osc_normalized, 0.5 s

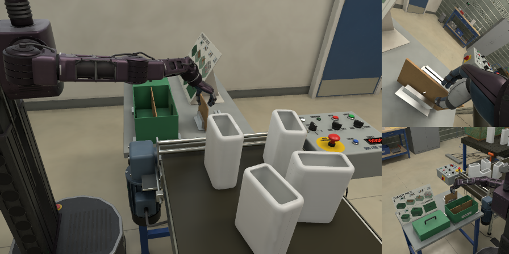R 673 57 31, -1 0 -100, 100 -6 -1, 29, tips 13 18 105, 18 59 106, 4 60 105, -10 61 102, -23 61 91. Base. Camera 325 -1007 621, 22 81 -54, 97 -24 3

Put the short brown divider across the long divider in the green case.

[-0.001, -0.001, -0.072, -0.011, -0.010, 0.001, 0.47, 0.001, 0.031, -0.005, 0.000, -0.028, -0.003, -0.002, -0.032, -0.003, 0.000, -0.020, 0.000, 0.000, -0.020, 0.000, 0.000, 0.000, 0.000]
